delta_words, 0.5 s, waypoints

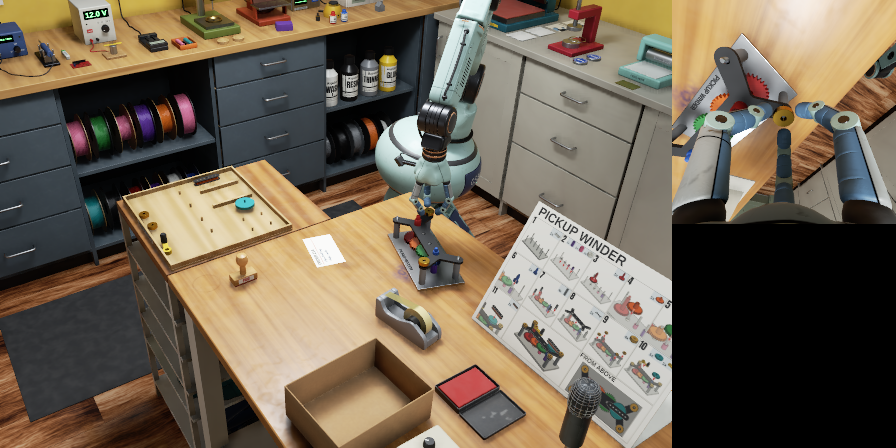R 248 934 1457, 1 100 2, 85 -2 53, 31, tips 0 -24 147, 21 11 147, -20 12 147. Base. Camera 1824, 0 56 83, 100 -1 0

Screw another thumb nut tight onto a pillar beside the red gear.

R down 4 ccw 12 close 1t500500500i500500500m500500500 B500500500
